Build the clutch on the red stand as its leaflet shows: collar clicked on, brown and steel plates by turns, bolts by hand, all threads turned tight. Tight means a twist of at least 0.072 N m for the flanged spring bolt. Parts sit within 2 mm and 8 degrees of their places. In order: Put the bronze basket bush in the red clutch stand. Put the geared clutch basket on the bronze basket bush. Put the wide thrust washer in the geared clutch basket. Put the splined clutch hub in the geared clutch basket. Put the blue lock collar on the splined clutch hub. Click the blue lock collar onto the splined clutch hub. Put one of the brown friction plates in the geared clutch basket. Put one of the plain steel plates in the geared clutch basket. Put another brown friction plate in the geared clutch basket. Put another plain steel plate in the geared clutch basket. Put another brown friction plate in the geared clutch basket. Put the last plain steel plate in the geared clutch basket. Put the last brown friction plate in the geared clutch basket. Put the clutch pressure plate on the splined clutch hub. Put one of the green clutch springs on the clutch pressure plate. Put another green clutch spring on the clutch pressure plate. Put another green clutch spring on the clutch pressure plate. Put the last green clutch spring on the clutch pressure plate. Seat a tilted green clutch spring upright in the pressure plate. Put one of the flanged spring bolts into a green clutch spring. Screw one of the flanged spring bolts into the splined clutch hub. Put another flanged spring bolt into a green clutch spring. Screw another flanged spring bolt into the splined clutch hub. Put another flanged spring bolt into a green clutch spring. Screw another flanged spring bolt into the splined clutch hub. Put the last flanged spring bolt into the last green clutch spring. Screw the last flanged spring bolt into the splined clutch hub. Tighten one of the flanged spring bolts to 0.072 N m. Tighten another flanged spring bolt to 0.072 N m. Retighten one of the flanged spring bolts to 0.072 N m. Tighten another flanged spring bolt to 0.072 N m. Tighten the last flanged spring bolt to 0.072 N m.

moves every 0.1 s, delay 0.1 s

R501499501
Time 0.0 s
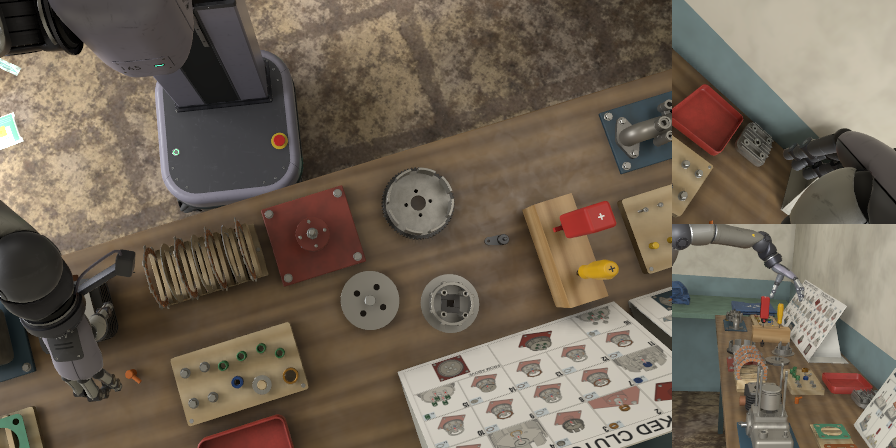C583 R427692232500600500511500401080t513490603i518589604m503590605r489590602e370646309

B500504506
B499514521
B498526539
R507500501 B497535551
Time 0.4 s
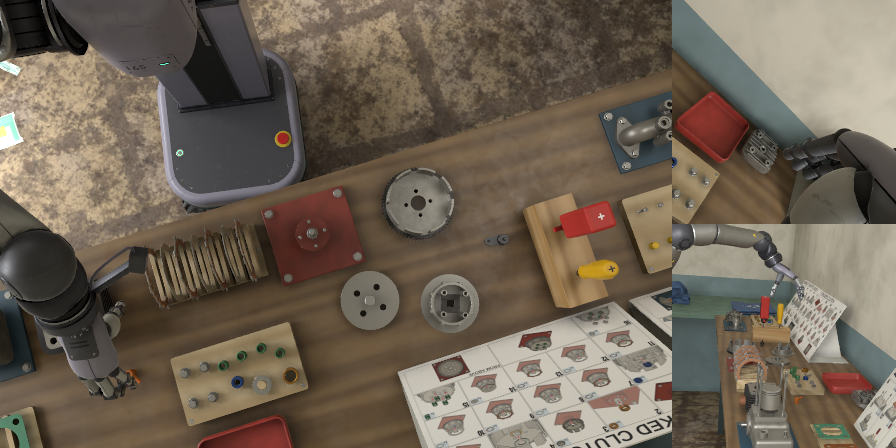C583 R435692233501600500515500401080t513490603i518589604m503590605r489590602e374646308

B497538555
B497533549
B498523534
B499510515
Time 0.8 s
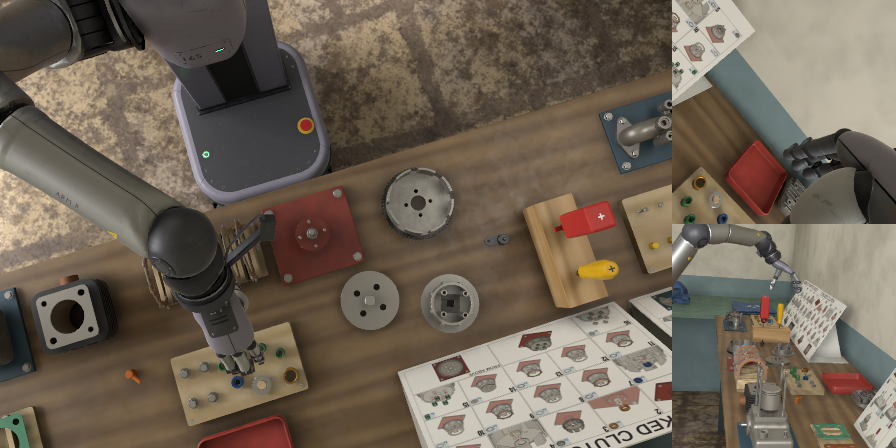C583 R473692241499600500530500405080t513490603i518589604m503590605r489590602e399646305

hold
hold
hold
hold
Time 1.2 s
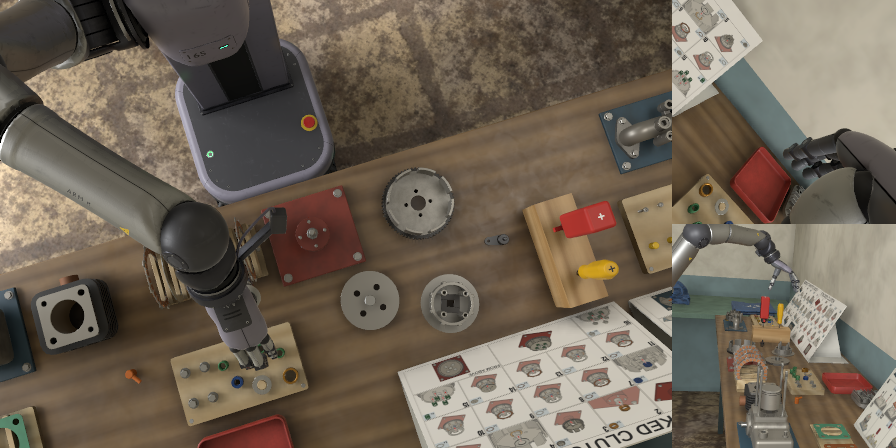C583 R473692242500600500531500405080t513490603i518589604m503590605r489590602e403646305

hold
hold
hold
hold
